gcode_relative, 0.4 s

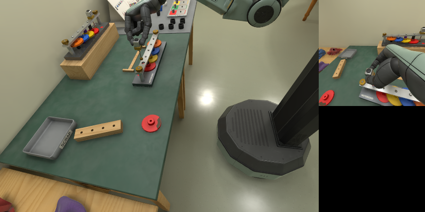R 695 125 995, 2 70 -72, 100 -3 0, 9, tips 20 35 148, 21 73 150, 8 54 76, -13 51 67. Base. Camera 448 663 1310, 24 -58 -78, -97 -20 -15

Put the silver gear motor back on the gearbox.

G91 G1 X0.4 Y-1.8 Z-7.2 A1.1 B0.4 C0.0 S0.0
